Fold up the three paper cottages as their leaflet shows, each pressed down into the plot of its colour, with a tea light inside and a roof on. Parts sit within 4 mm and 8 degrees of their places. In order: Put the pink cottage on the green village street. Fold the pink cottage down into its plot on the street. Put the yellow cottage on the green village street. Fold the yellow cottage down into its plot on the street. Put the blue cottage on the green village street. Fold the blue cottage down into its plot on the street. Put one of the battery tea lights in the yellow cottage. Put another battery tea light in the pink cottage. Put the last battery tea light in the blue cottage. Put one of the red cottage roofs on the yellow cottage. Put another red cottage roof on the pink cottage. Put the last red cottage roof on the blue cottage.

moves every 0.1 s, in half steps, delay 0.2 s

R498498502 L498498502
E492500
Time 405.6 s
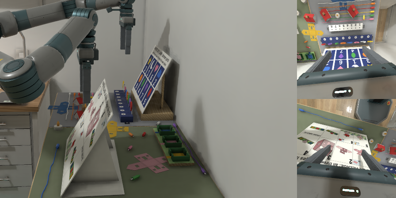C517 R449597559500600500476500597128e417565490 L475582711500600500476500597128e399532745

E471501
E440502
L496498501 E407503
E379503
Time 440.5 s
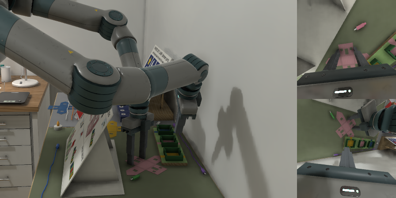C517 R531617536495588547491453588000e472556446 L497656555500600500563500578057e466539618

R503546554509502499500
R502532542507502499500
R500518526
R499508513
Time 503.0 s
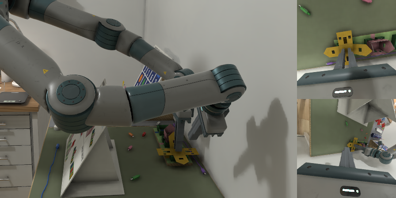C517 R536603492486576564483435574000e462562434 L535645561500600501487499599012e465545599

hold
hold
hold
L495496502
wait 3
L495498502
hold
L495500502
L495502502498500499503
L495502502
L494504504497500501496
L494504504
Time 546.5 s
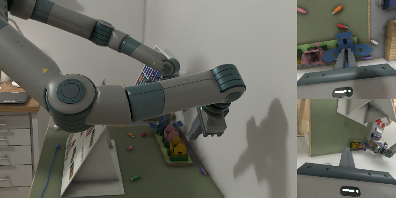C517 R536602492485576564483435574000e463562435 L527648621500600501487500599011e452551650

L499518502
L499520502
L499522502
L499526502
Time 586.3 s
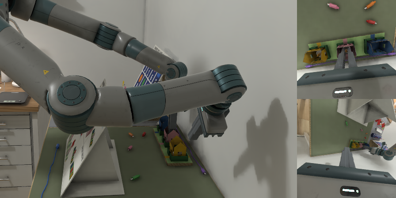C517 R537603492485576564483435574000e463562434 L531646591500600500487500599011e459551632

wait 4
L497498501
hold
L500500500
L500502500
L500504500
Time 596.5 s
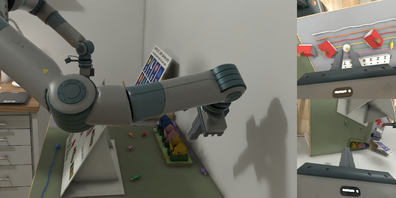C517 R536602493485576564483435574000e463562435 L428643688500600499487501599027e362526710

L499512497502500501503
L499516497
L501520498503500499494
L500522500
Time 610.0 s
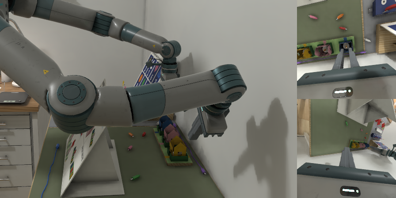C517 R537603492485576564483435574000e463562434 L526629621500600501487499599019e451541658

L479490504498500499505
L464484508
L449478513
L432474517
L420474520
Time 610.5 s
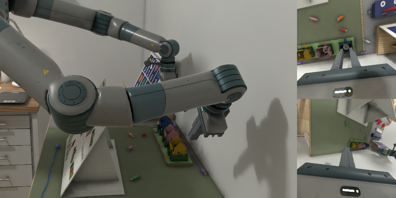C517 R537603492485576564483435574000e463562434 L524628622500600500487500599024e449541661

L411478525499502502500
L408484528499504502500
L406490531
L405496533499504502504
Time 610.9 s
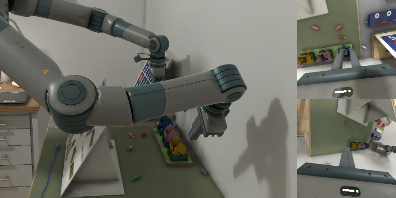C517 R536603492485576564483434574000e463562434 L512624624501600500487500599024e442539671

L404498535499506502500
L404500535
L405500533499506502500
L405502529
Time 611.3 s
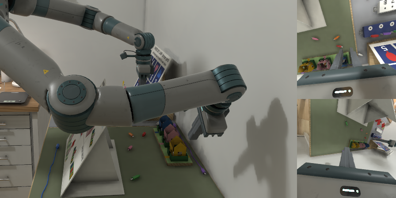C517 R537603492485576564483435574000e463562434 L497623630501600500490500599028e432538682

L405504524500506500500
L403508517
L404510511500506500500
L402512506499506502500
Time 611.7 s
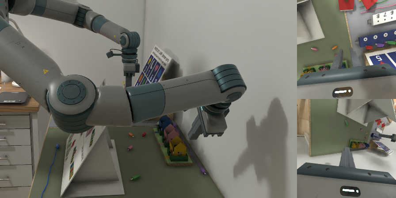C517 R536602492485576564483435574000e463562435 L482624635500600500493500600028e420537691

L403512504
L401512503499504502500
L401514503499504502500
L401512503500506500505e446496525
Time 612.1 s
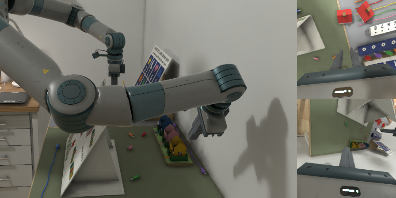C517 R536602492485576564483435574000e463562435 L467626636501600500496500600028e410537697

L401514503500506500500
L401516503500506500500
L407522504499504502497
L414532502
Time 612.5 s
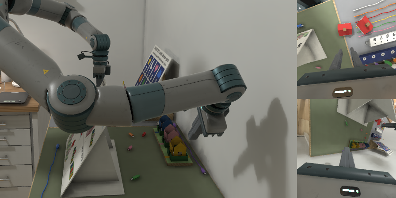C517 R536603493485576564483435574000e463562435 L451628637501600500499500600033e400537702

L429542502
L443548502
L459544500
L470534500500502500500
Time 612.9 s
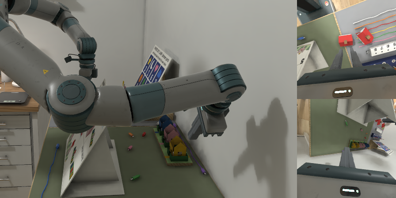C517 R536602493485576564483435574000e463562435 L437633637500600500501500600030e391538704

L483520499
hold
hold
hold
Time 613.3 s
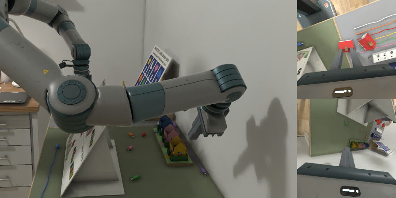C517 R537602493485576564483435574000e463562435 L431639638500600500501500600030e388541704

hold
L498500499
L500504500500500500503
L501506498
L499510497500500500494
L499514497
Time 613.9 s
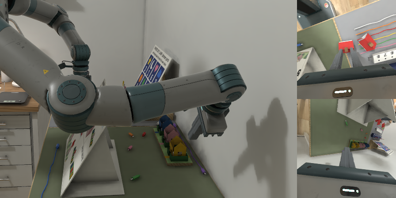C517 R536602493485576564483435574000e463562435 L431640638500600500501500600033e388541704

L499516497
L501518498
L502518496
L501516498
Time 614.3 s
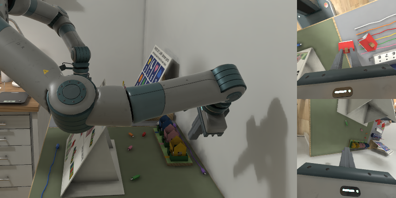C517 R536602493485576564483435574000e463562435 L431642637500600500501500600027e389542704

L499514497501500498503
L498510499
L498506499500500500494
L498504499500500500500
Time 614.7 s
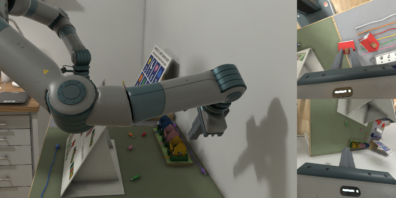C517 R537603493485576564483435574000e463562435 L432645637500600500501500600030e390544703

hold
hold
hold
hold
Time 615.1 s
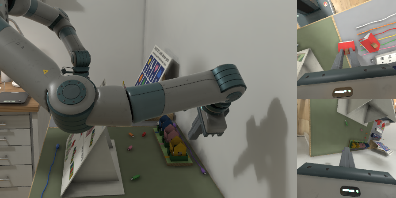C517 R536602493485576564483435574000e463562435 L432646637500600500501500600024e390544703

hold
L498498499500500500494
hold
L498498499500500500494
hold
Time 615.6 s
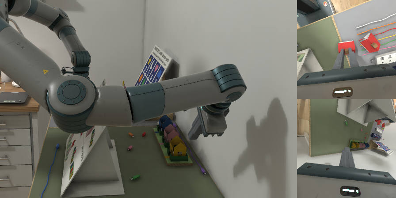C517 R536602493485576564483435574000e463562435 L432646637500600500501500600018e390544703

L500498500500500500496
hold
L498498499500500500496
L498498499500500500504
hold
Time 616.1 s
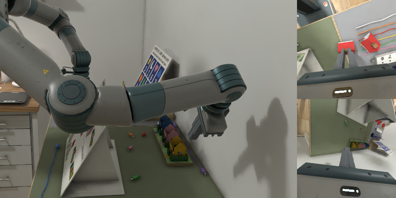C517 R536602493485576564483435574000e463562435 L432646637500600500501500600013e390544703

hold
L497490501
L497478501
L499460502
L502444501
L507426499503500499500e506464507
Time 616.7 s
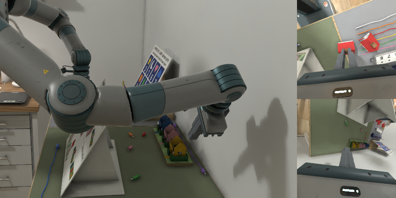C517 R537602493485576564483435574000e463562435 L432644637500600500501500600013e390544703

L514416497
L532416492502498501500
L550424489500496500500
L565432485500494500500
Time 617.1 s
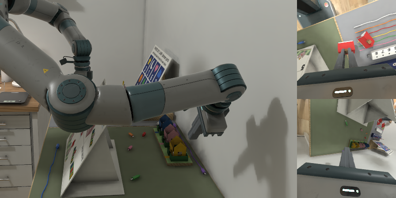C517 R536602493485576564483435574000e463562435 L433635637501600500501500600013e390539704

L573438481500494500500
L579448484500494500500
L583460483500494500500
L590474488
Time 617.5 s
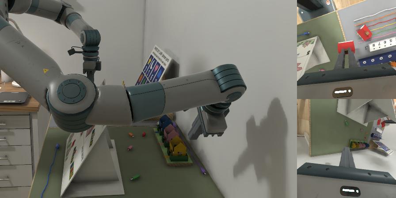C517 R537603493485576564483435574000e463562435 L444622635500600501498499600013e396535703

L597484492501496498500
L598490494501496498500e569498466
L600492495501496498500
L597494496501496498500
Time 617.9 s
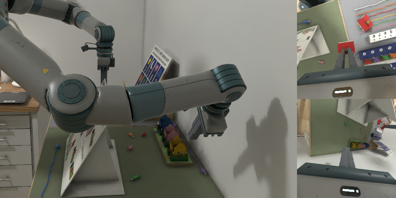C517 R536602493485576564483435574000e463562435 L459618633500600501496499600013e406535699

L596496495
L594496495499496497500
L593496490499496497500
L585496475501496498500
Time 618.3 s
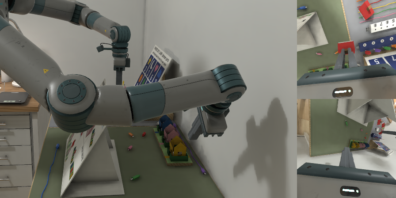C517 R537603492485576564483435574000e463562435 L476617632500600501494499600013e417534694

L575498458501496498500
L564498438
L556496424501496498500
L553496418
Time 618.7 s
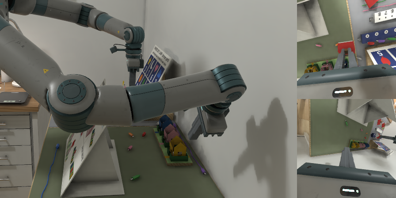C517 R537603493485576564483435574000e463562435 L489617628500600501491499600013e427535687

L550496415
L550498415500498500500
L550498413498496499500e566502422
L552498414
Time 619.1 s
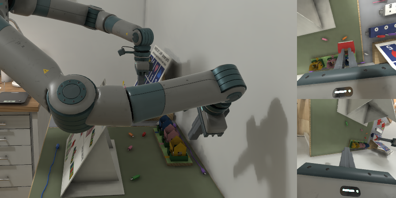C517 R537603492485576564483435574000e463562435 L497617617500600501490499599013e438537676

L550498413
L547500411501498498500
L545500410501498498500
L547500411
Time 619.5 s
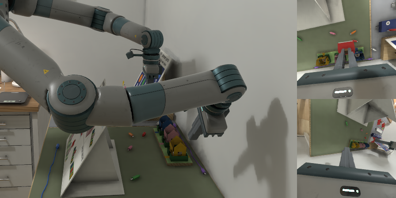C517 R537603492485576564483435574000e463562434 L507617601500600500488500599013e448537664

L547500411
L549502412
L549502412
L548502414
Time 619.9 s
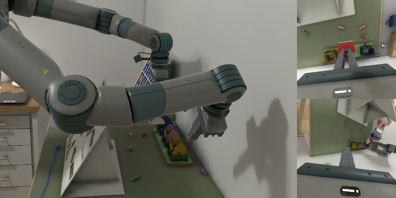C517 R537603492485576564483435574000e463562434 L515618586500600501487499599013e456538649

L548500414
L547500416
L548502418
L547508435
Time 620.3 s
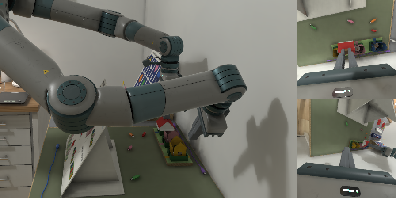C517 R537603492485576564483435574000e463562434 L524618571500600501487499599013e463538633

L545514456
L537518479
L527516494
L514510502
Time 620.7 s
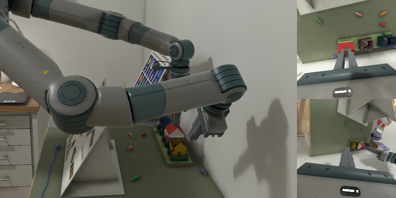C517 R537603492485576564483435574000e463562434 L532620561500600501487499599013e466539616

L506504502
hold
hold
hold
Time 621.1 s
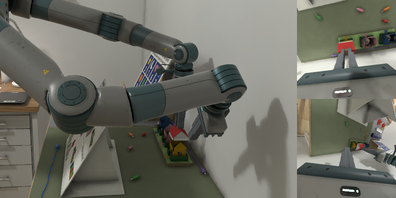C517 R537603492485576564483435574000e463562434 L535622561500600501487499599013e466539611

hold
L497498503
hold
L496500505499498502500
L495500507
L495500507
L495502507
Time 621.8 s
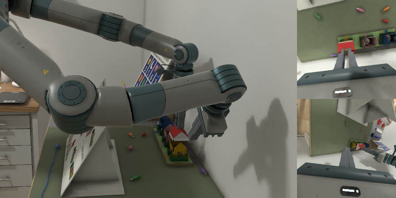C517 R537603492485576564483435574000e463562434 L535622561500600501487499599013e466540610

L495502507
L496504505498500499500
hold
L497502503
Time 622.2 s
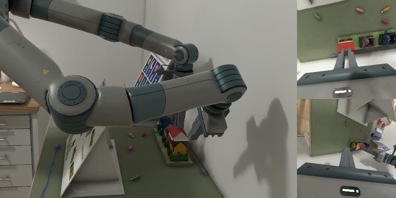C517 R537603492485576564483435574000e463562434 L535623562500600500486499599013e466540611

hold
hold
hold
hold
hold
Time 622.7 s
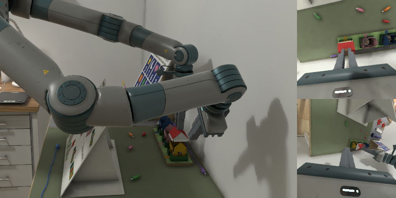C517 R537603492485576564483435574000e463562434 L535624562500600500486500599013e466540611

hold
hold
L495496502
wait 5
L496500500
hold
L496502500
L497502501
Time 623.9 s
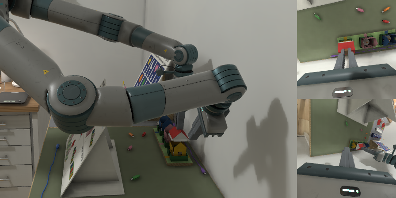C517 R537603492485576564483435574000e463562434 L535624562500600500486500599013e466540612

L497504503
L495504502
L495504502
L496504500
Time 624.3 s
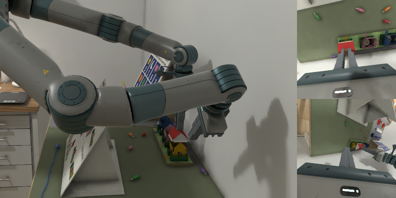C517 R537603492485576564483435574000e463562434 L535624562500600500486500599013e466541611

L496504500
L496504500
L497504501
L497504501
